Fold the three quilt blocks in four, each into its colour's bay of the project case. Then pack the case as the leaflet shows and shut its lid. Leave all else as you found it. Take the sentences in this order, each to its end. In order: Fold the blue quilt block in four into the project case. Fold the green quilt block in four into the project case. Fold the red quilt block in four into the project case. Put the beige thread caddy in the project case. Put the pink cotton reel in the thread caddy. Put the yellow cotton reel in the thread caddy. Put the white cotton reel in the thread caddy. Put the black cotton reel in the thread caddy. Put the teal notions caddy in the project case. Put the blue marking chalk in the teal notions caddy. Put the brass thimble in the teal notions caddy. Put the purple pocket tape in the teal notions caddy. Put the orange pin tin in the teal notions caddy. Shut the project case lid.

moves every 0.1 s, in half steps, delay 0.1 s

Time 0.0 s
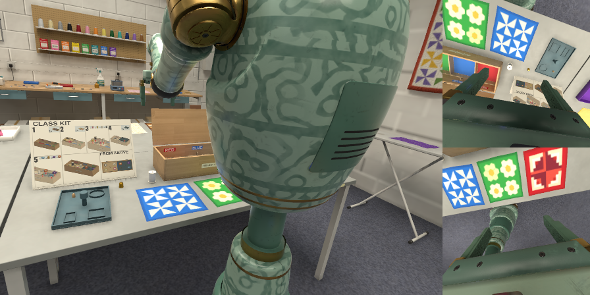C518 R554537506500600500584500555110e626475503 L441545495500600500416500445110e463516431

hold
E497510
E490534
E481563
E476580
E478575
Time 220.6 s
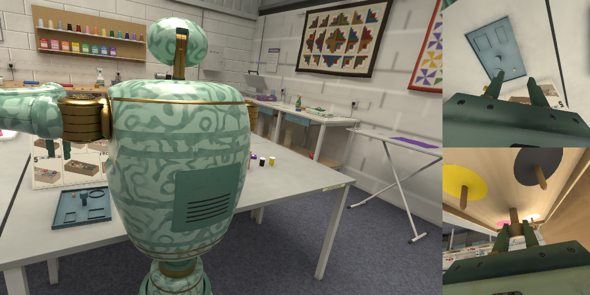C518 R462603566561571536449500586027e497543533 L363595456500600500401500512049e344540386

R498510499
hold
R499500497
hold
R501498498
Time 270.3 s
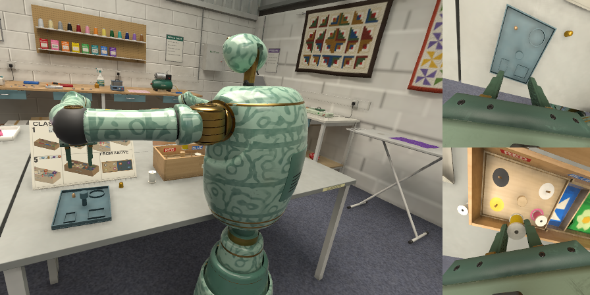C518 R460601555501600500553499585034e524560584 L384599452500600500583500556052e420543389

R440520470
R457518478e466522467
R480512489
R494506497
hold
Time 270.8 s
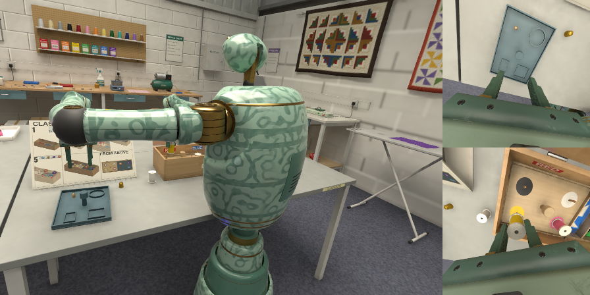C518 R446605548500600500553500585034e511563575 L384599452500600500583500556052e420543389

hold
hold
hold
R508510497
R515522496
R514528494
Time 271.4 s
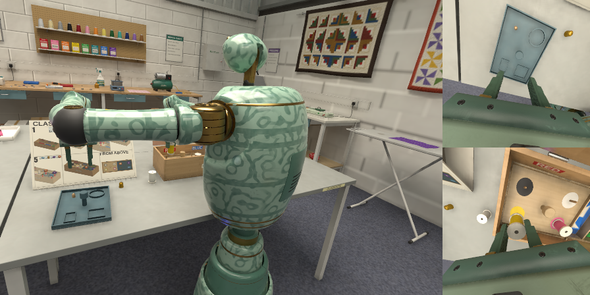C518 R446606548500600500553500585034e512564575 L384599452500600500583500556052e420543389

R508526494
R504528496
R503526497
R501516499
hold
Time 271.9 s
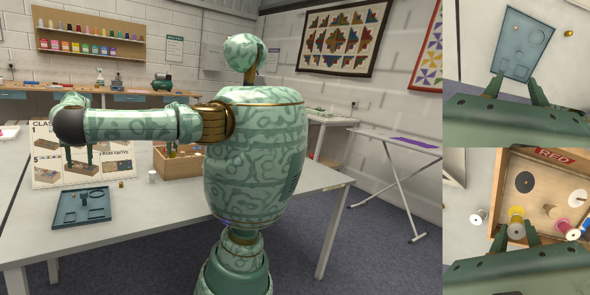C518 R448614547500600500553500585034e514569574 L384599452500600500583500556052e420543389

hold
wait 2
R503500500
R503504500
R500508500
R500510500
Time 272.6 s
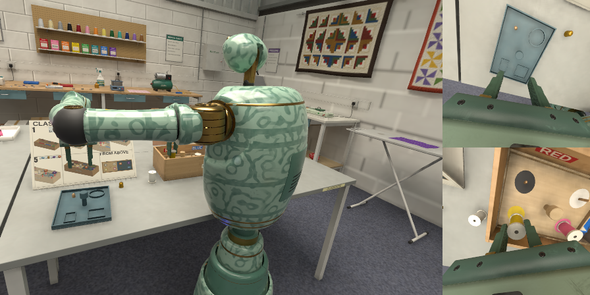C518 R448615547500600500553500585034e515570574 L384599452500600500583500556052e420543389

R500510500
R503512500
R503512500
R501510499
R501510499
